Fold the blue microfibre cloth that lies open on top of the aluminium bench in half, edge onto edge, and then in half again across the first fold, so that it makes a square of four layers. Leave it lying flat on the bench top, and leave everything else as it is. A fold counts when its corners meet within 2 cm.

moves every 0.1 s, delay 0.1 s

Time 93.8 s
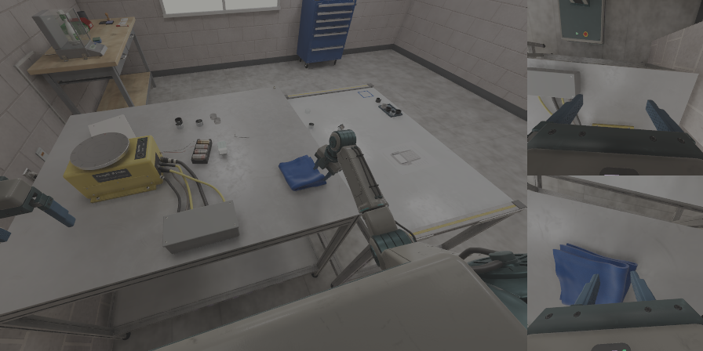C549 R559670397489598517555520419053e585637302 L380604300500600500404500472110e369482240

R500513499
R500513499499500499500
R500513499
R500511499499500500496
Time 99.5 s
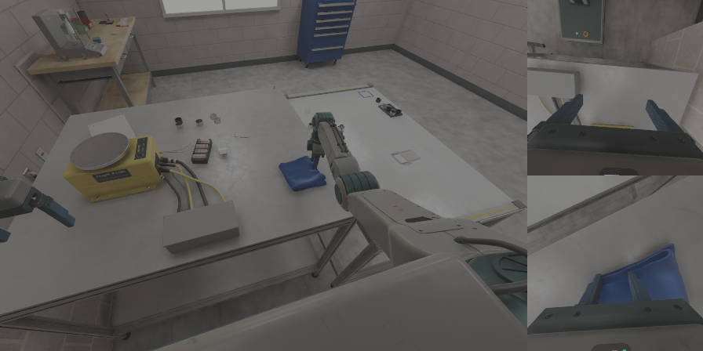C549 R556677417499599487494487401045e562614334 L380604300500600500404500472110e369482240

R501502495501496500500
R502502496501496500506
R502503495501496500500
R502502495501496500505
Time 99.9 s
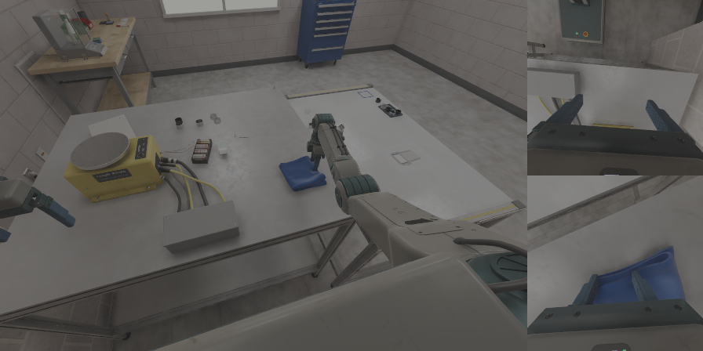C549 R557677417500599489498489401058e562616333 L380604300500600500404500472110e369482240

R502502495501497500500
R502502495501497500500
hold
hold
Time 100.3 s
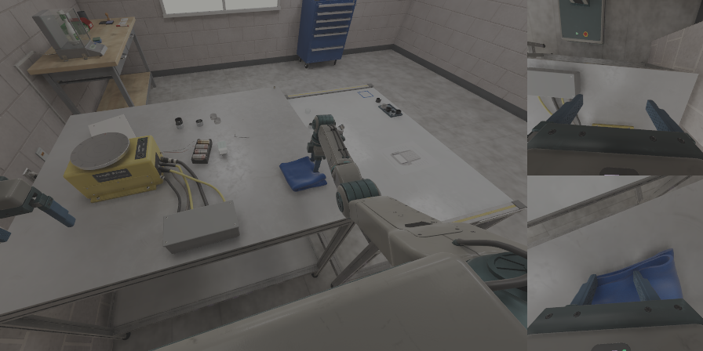C549 R557677416500600491502491400062e563619330 L380604300500600500404500472110e369482240

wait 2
R502502497500499500504
R502502496500498500508
R502502495
R502502495500498500500
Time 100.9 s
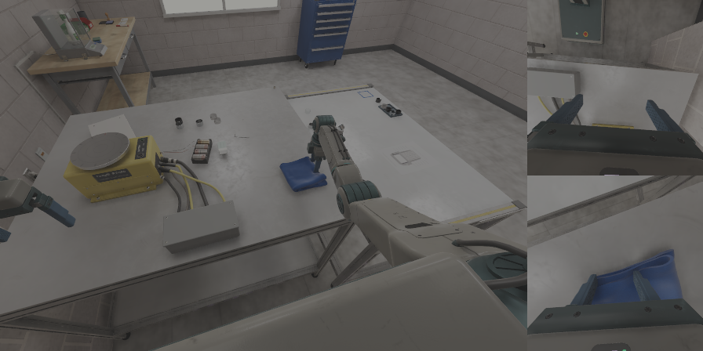C549 R557677415500600491503491400062e564620330 L380604300500600500404500472110e369482240

hold
R502500497
R502494497
R502488497
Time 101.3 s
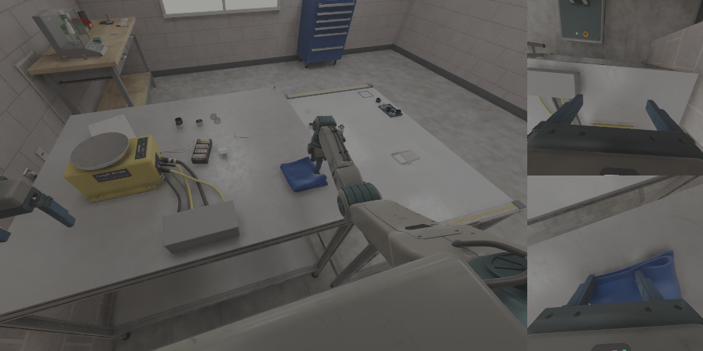C549 R557677415500600492505492400070e564621329 L380604300500600500404500472110e369482240

R501482498
R501479499
R501478498500499502500
R501478497500498505500
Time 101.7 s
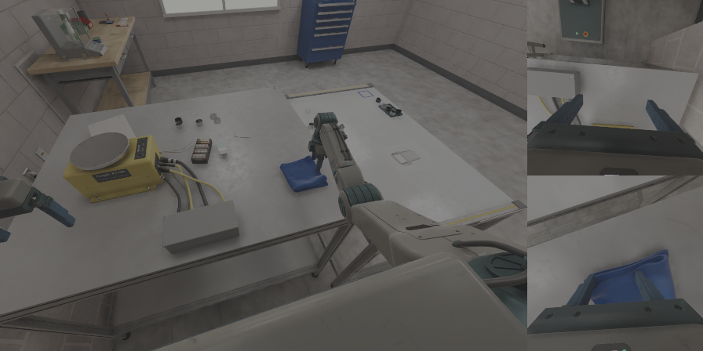C549 R557674414500600491505491401070e565621328 L380604300500600500404499472110e369481240

R501477496500495510500
R502475496500493514500
R503472496501491518500
R503471495501491519500
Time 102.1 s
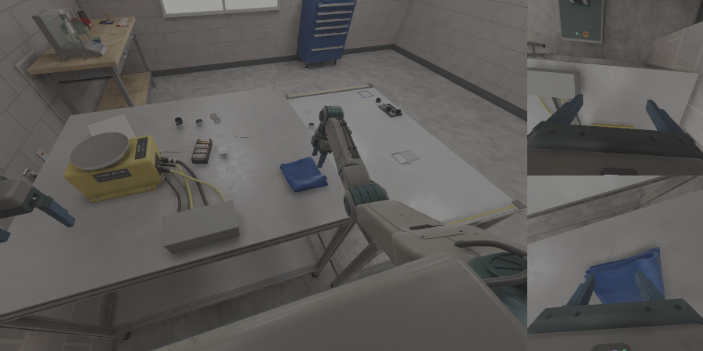C549 R558665413492599491511492401070e570620328 L380604300500600500404500472110e369482240

R503471494501491519500
R502472494500491518500
R502476494500492516500
R501481496500494512500
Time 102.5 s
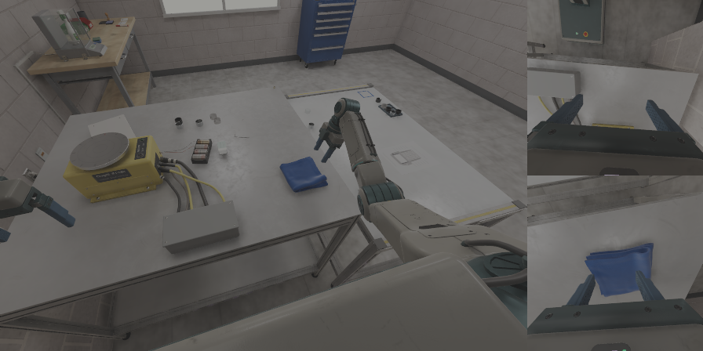C549 R558656412471595490523497403070e578618328 L380604300500600500404499472110e369482240

R501488497500497507500
hold
hold
hold
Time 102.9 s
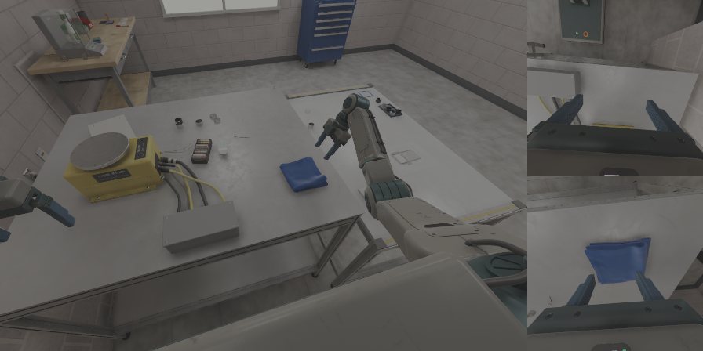C549 R559651411462592488528499404070e582617328 L380604300500600500404499472110e369482240

R502507509499498504503
R504514519498496508500
R504518524500494510500
R504518524504494510505
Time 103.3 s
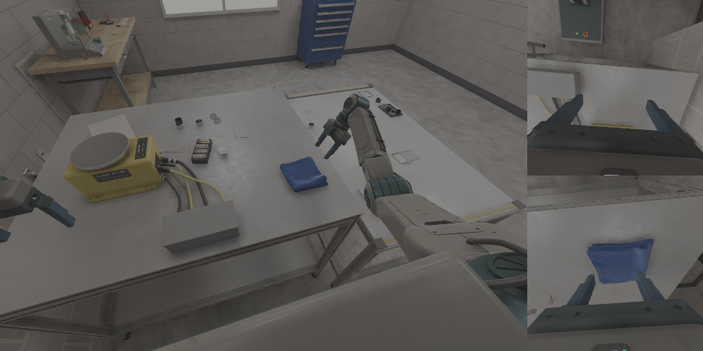C549 R559653414458590486530500405070e580613332 L380604300500600500404500472110e369482240

R505517522507495510500
R505515520509495510500
R504511516512495509500
R503509512515496508500
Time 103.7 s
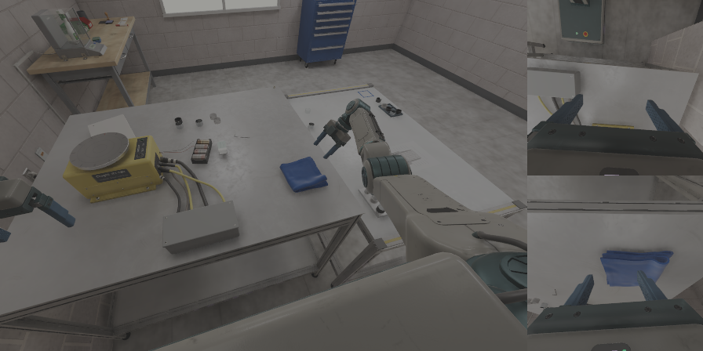C549 R561660422448584488536509407075e578602339 L380604300500600500404499472110e369481239

R503508510517497508500 L500499498
R503508509518497508503
R503506510518497508500
R503507509518497508500
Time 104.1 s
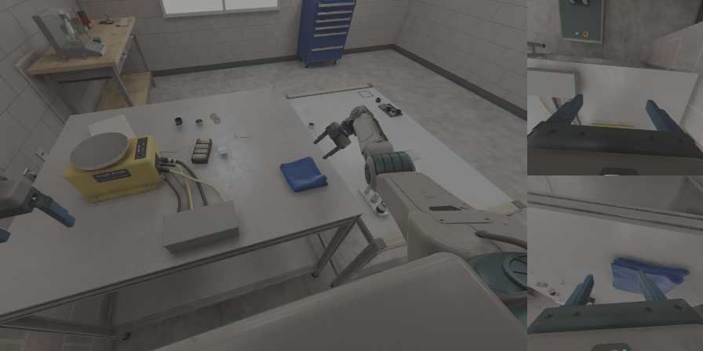C549 R562663427440580500538529412075e580602339 L380604300500600500404500472110e369482240

R503506509518497508500
R503506508517497508500
R502504507509498505500
R500501503503499502500e490461525
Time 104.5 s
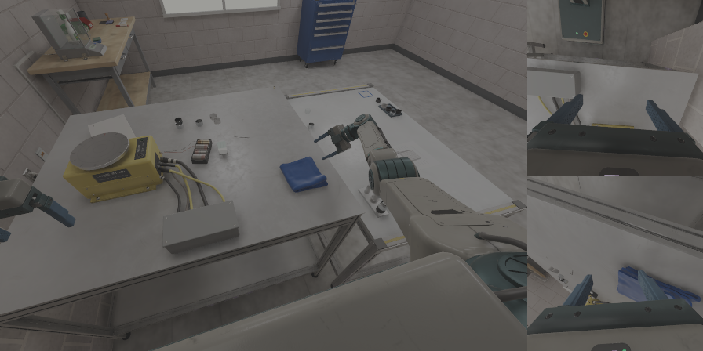C549 R563667431432572514538550422078e582604337 L380604300500600500404499472110e369481240

R498498499499499500500
hold
hold
R500497497500500500500
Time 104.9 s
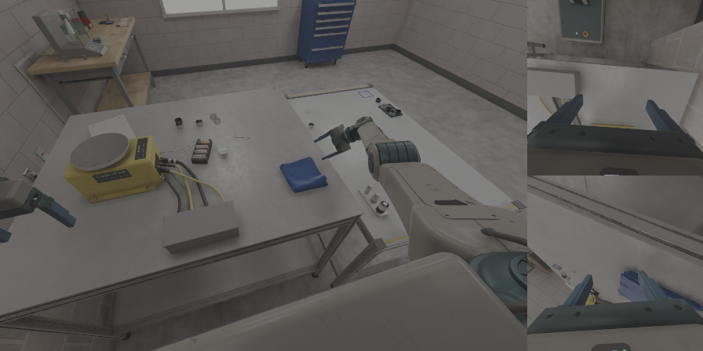C549 R563668432431571514538553424078e580594342 L380604300500600500404499472110e369482240

hold
hold
hold
R499498497
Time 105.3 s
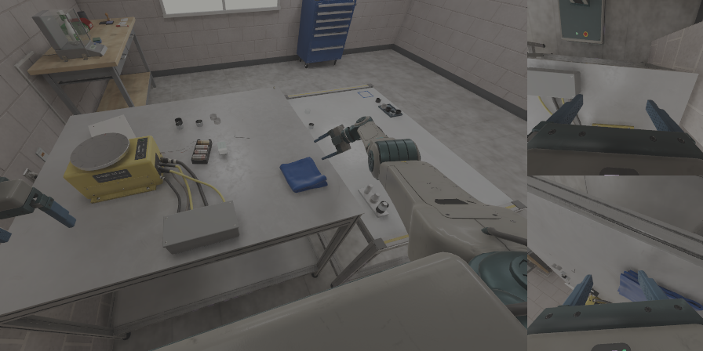C549 R563668432431571514538553424078e580594343 L380604300499600500404499472110e369482240

hold
R500498497499501499500e502517492
R499498494498502496500e506538479
R499498490496504494503
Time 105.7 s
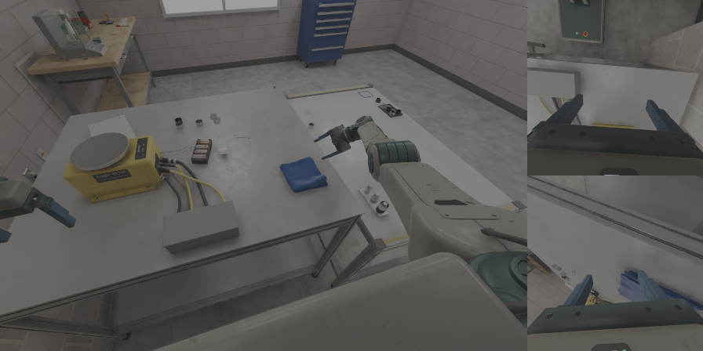C549 R563668432431571514538552423078e580595342 L380604300500600500404500472110e369481240

R497498485494506491500
R497498482492508487504
R496499480490509485500
R496498479489510483506
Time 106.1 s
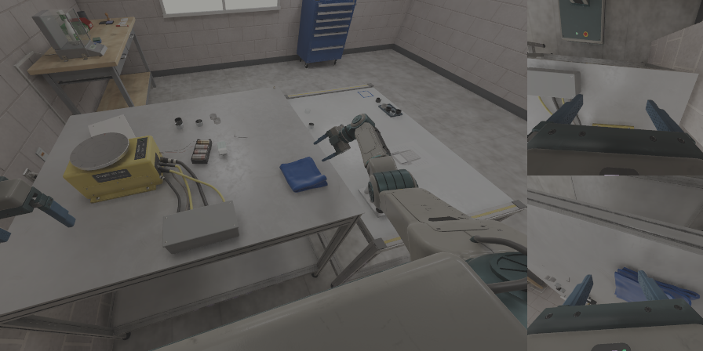C549 R562667428442580513538541417083e583611332 L380604300499600500404499472110e369482240

R496498479489511483500
R497498480490511483500
R498498480490511483500
R498497479489511483503
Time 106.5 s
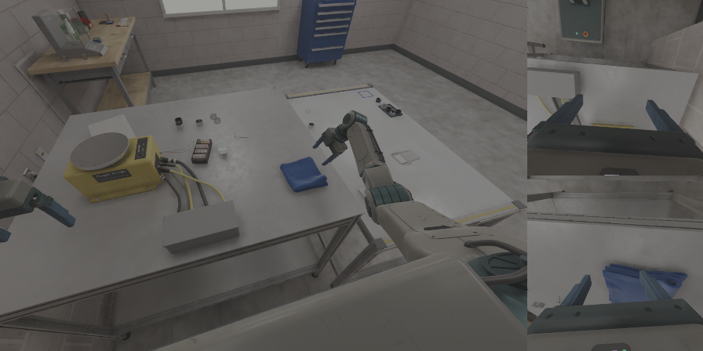C549 R561667421461592508533522408084e582619326 L380604300500600500404499472110e369482240

R498497479489511483500
R498497479489511483500
R497497479489510483500
R498496479489510483503
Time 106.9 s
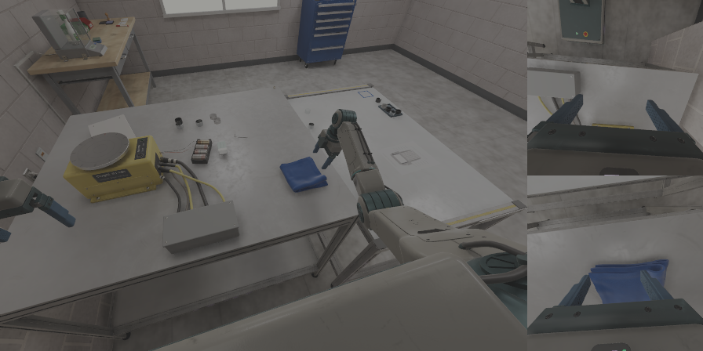C549 R560667414481598500523504403087e577622324 L380604300500600500404499472110e369482240

R498498481490509484500
R499500484491509486500
R499506488493506490500
R499512492
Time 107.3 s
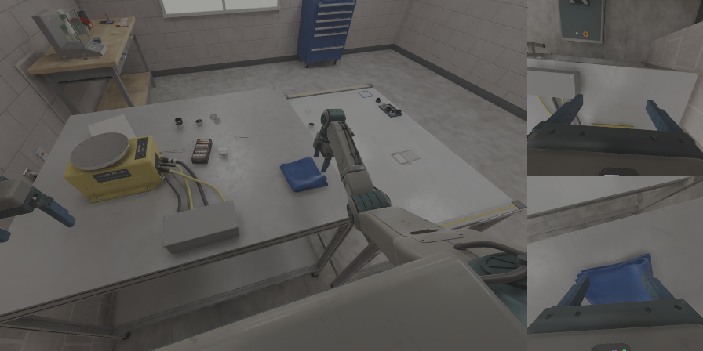C549 R560667408498599490512490401090e571624324 L380604300500600500404499472110e369482240

R499517495
R501518497
R501518498
R501517499500500500503
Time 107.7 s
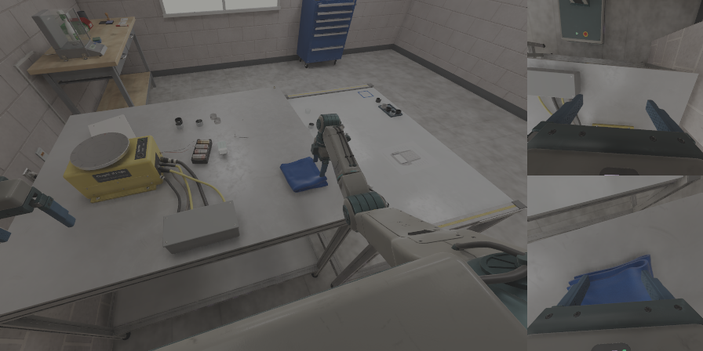C549 R559673407501599487510487401090e568625324 L380604300500600500404500472110e369482240

R500513499501500500500
R500507498501499500507
R501503497
R501502496500499500504
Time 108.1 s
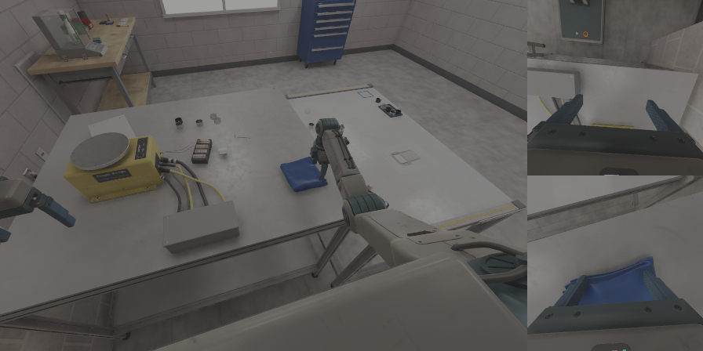C549 R560676407501599488510488401097e568626324 L380604300500600500404500472110e369482240

R501502496500499500500
R502502496500499500503
R502502496
R502502495499499500500
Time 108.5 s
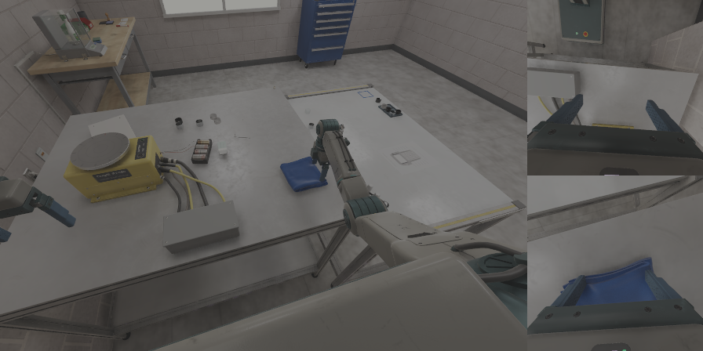C549 R560676406501599490511490401104e569627322 L380604301500600500404500472110e369482240

R501502496499499500500
hold
hold
R501499497504500501500
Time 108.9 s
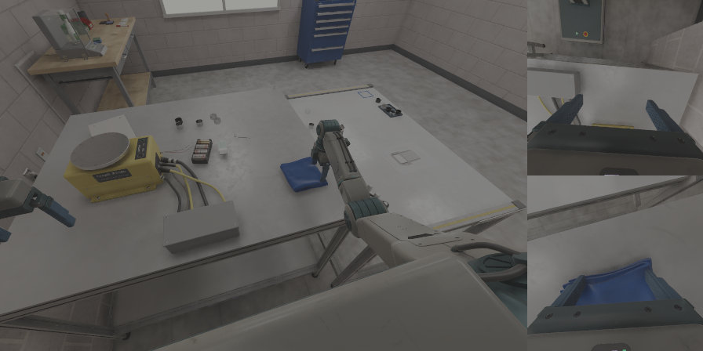C549 R560676406501600490512490401104e569627321 L380604300500600500404500472110e369482240

R501496497510501501496
R502494496513503501500
R503492496514505501490
R503494495509505501500
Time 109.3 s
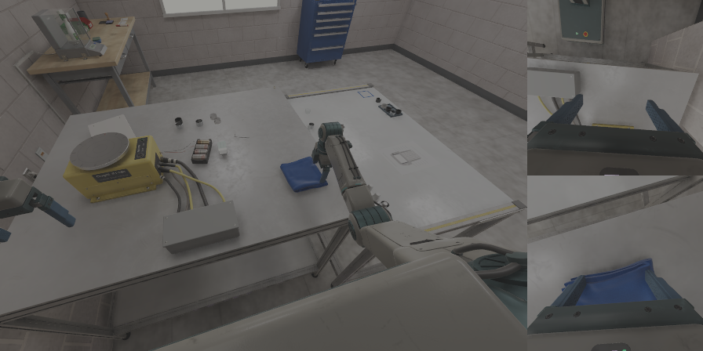C549 R560676405500600499511499401104e572631316 L380604300500600500404500472110e369482240

R502497495503504501500
R501501497495503500500
R500504499489502500500
R500506500486501499500
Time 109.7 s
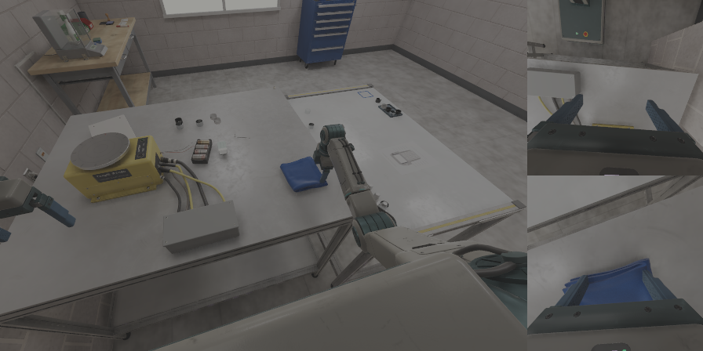C549 R560675404500600503505503400094e574633313 L380604301500600500404500472110e369482241

R500506499487500499500
R500504498491500499500
R501501498495500500504
R501501497498499500500
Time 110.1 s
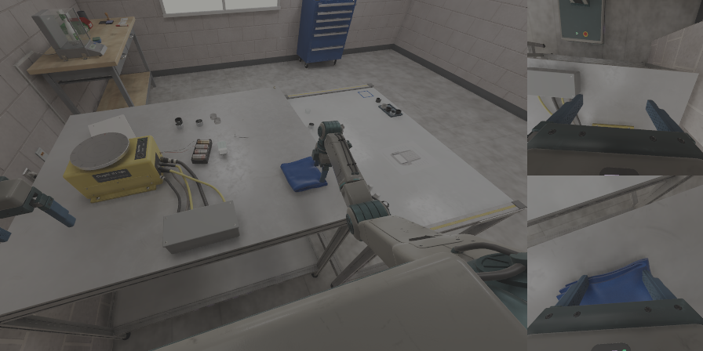C549 R561677404501599490504490401094e571629319 L380604300500600500404500472110e369482240

R502502497500499500508
R502502496500499500500
R502502496500499500504
hold
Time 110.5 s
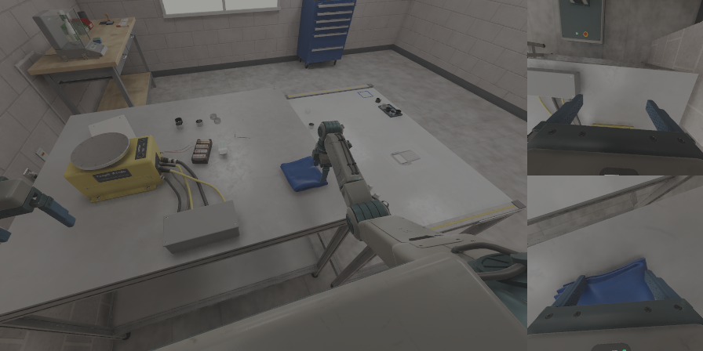C549 R561677404500599490505490401102e570629320 L380604301500600500404500472110e369482240

R502502496500498500500
hold
hold
R501501497499500500500
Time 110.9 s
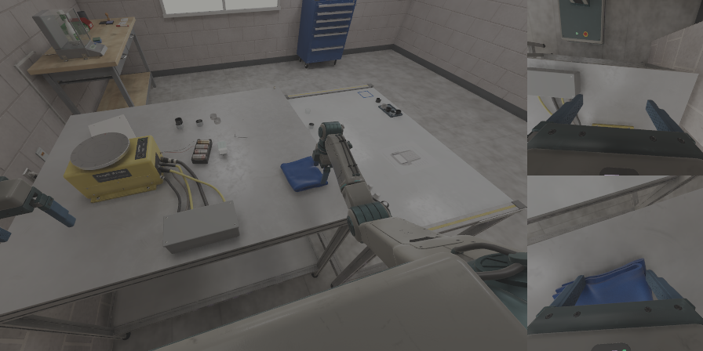C549 R561677403500600491507491401106e571629319 L380604300500600500404500472110e369482240

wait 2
R502493498
R502485498
R501478498
R500476501499500500490
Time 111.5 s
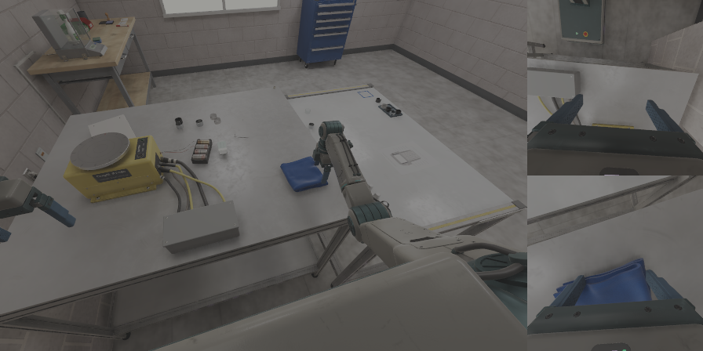C549 R561676403500600490507490401106e572629318 L380604300500600500404500472110e369482240

R498480512499502500466
R496485524499504500460
R494492531499505500460
R494496530498505500460
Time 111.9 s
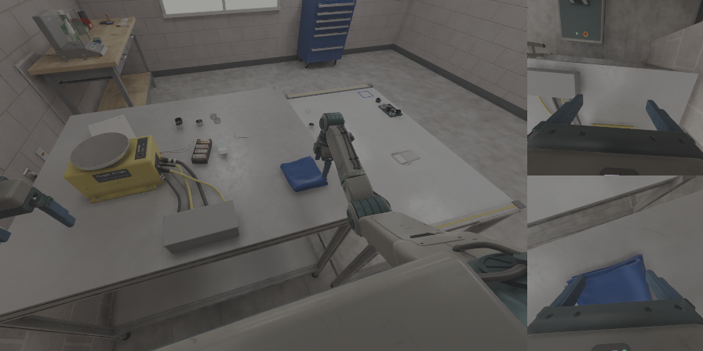C549 R560668407500599489505489401106e570625323 L380604300500600500404499472110e369482240

R497498520499503500460
R499498509500502500472
hold
hold
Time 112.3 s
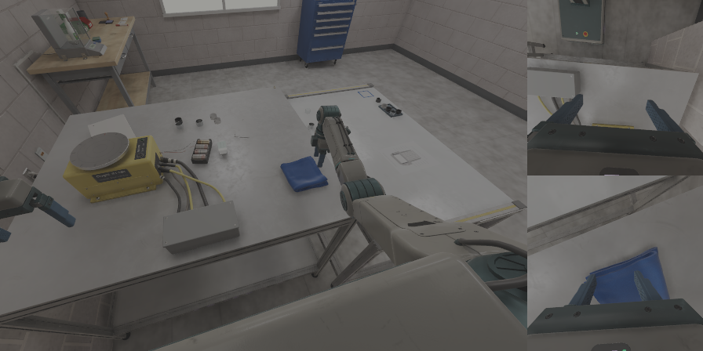C549 R559668414500599487501487401066e566618330 L380604300500600500404500472110e370482239

hold
hold
R500499500
hold
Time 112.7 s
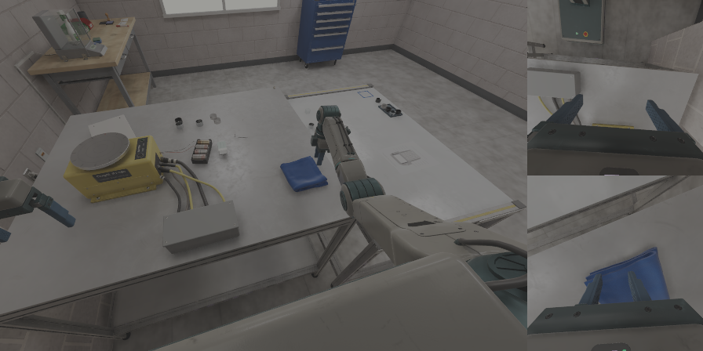C549 R559668415500599488500488401044e566618331 L380604300500600500404500472110e369482240

hold
hold
hold
hold
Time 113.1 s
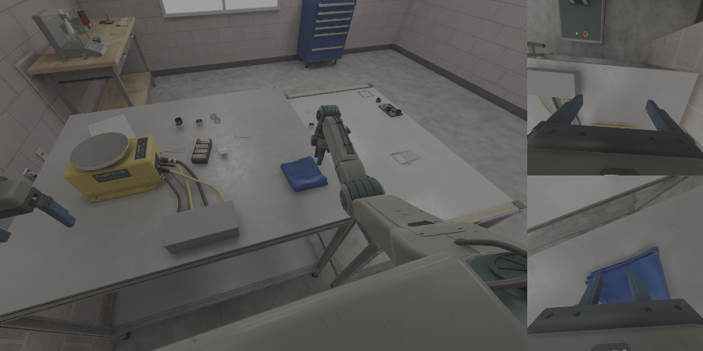C549 R559668415500599488500488401044e566618331 L380604300500600500404500472110e369482240

R503504490501499500529
R505510482502499500536
R506514481502499500500
R505513486502499500500
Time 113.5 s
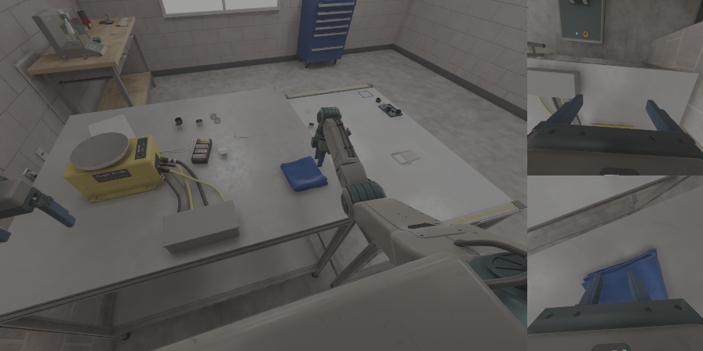C549 R560669412500599489501489401044e567621328 L380604300500600500404500472110e369482240

R503513493
R501513496
R500513499
R500512499
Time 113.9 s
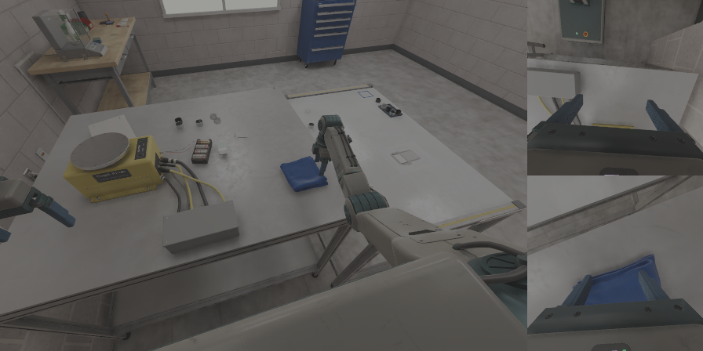C549 R560673409500600490502490400080e569625324 L380604300500600500404499472110e369482240

R500508499
hold
hold
R501500499
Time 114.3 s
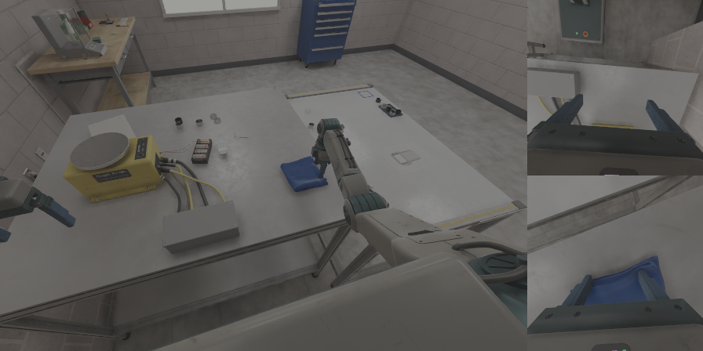C549 R561677409500600490502490400080e569625324 L380604300500600500404500472110e369482240

hold
hold
R501500498500500500504
R501500497500499500508
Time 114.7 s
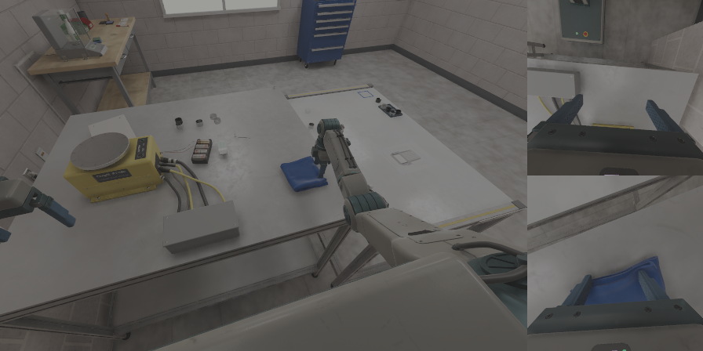C549 R561677409500600490502490400080e569625324 L380604300500600500404500472110e369482240

R502500496
R502500496500498500512
R502500496501498500500
R502500496501498500504
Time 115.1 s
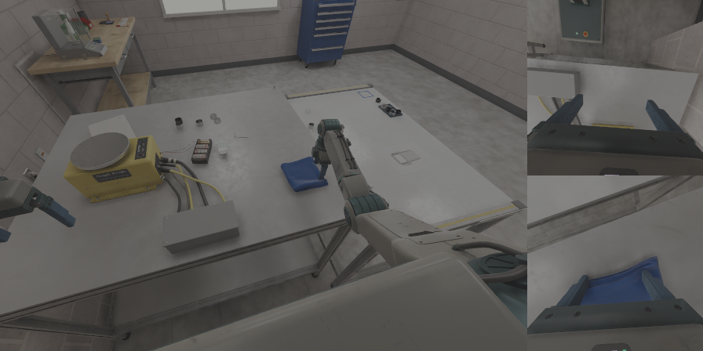C549 R561677408500600491503491400092e569626323 L380604300500600500404500472110e369482240

R502501496
R502500496500499500500
R501500496500499500500
R501500497
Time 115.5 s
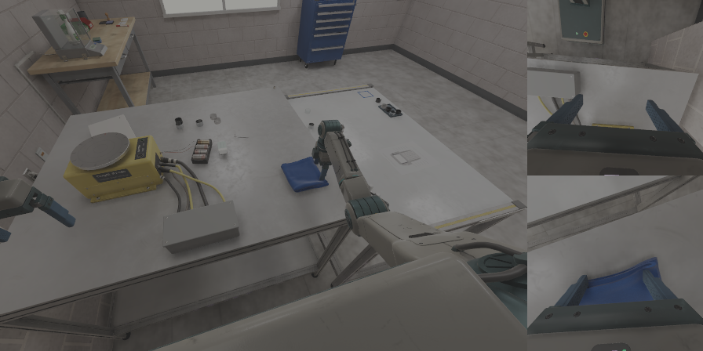C549 R561677408500600492505492400095e570627322 L380604300500600500404500472110e369482240

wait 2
R501500498500499500504
R502500497500499500507
R502500496
R502500496500499500500
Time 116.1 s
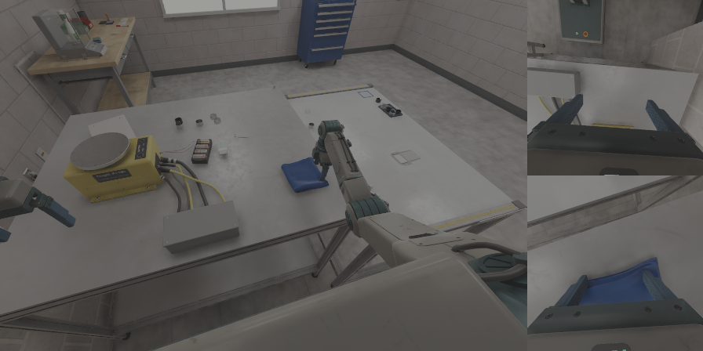C549 R561677407500600492506492401095e570627321 L380604300500600500404500472110e369482240

hold
R501499498
R501493498
R501486498
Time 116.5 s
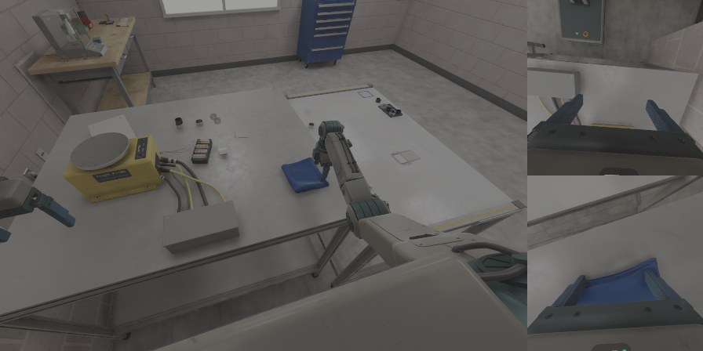C549 R561677407500600492507492401102e570628321 L380604300500600500404500472110e369482240

R501480499
R500477499
R500477500500499501500
R499478500500498503500
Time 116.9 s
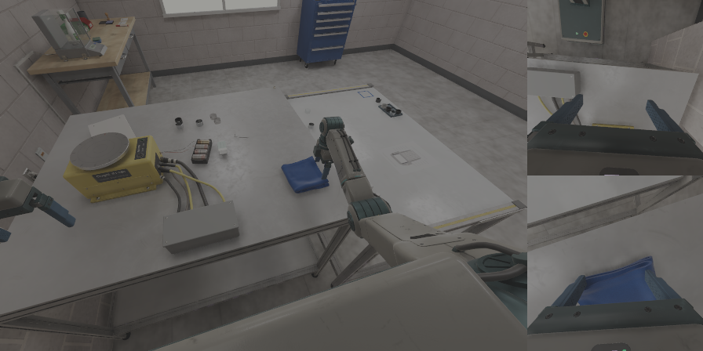C549 R562672406500600492507492401102e571627321 L380604300500600500404499472110e369482240

R498478502500496508500
R497476503500494514500
R497474505501493518500
R496472505500492520500
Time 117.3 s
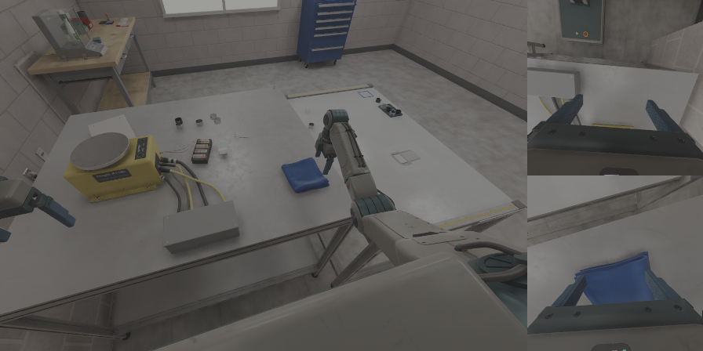C549 R561665407493599492512493401102e574625323 L380604300500600500404500472110e369482240

R496471505500491520500
R495472505500491519500
R496476504501493516500
R497482503500494513500
